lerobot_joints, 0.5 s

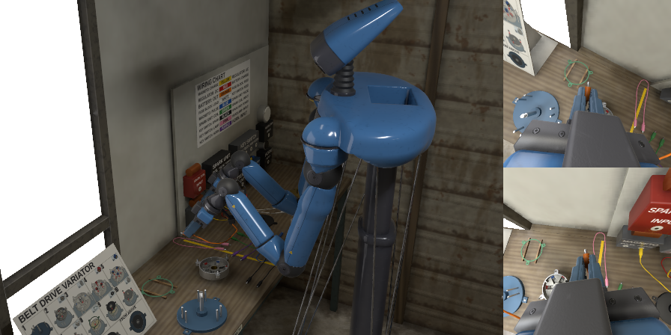R joints -8 3 133 -5 -99 6, 517 -172 227, 61 0 -79, 0 -100 0, 10. L joints -25 9 126 -15 -99 18, 527 68 228, 62 -1 -79, -1 -100 0, 10. Torso joints 713. Base. Camera 103 1766 1256, 11 -91 -41, -99 -12 1
{"right_j1.pos": -8.3, "right_j2.pos": 3.5, "right_j3.pos": 133.4, "right_j4.pos": -5.1, "right_j5.pos": -99.3, "right_j6.pos": 5.9, "right_grip.pos": 11, "left_j1.pos": -25.3, "left_j2.pos": 8.8, "left_j3.pos": 126.5, "left_j4.pos": -15.1, "left_j5.pos": -99.4, "left_j6.pos": 17.7, "left_grip.pos": 11, "t1.pos": 712.9, "forward.pos": 0.0, "left.pos": 0.0, "turn_left.pos": 0.0}

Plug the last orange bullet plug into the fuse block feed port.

{"right_j1.pos": -8.3, "right_j2.pos": 3.2, "right_j3.pos": 133.1, "right_j4.pos": -5.1, "right_j5.pos": -98.7, "right_j6.pos": 6.0, "right_grip.pos": 1, "left_j1.pos": -25.3, "left_j2.pos": 8.4, "left_j3.pos": 126.3, "left_j4.pos": -15.2, "left_j5.pos": -98.8, "left_j6.pos": 17.8, "left_grip.pos": 0, "t1.pos": 723.3, "forward.pos": 0.0, "left.pos": 0.0, "turn_left.pos": 0.0}
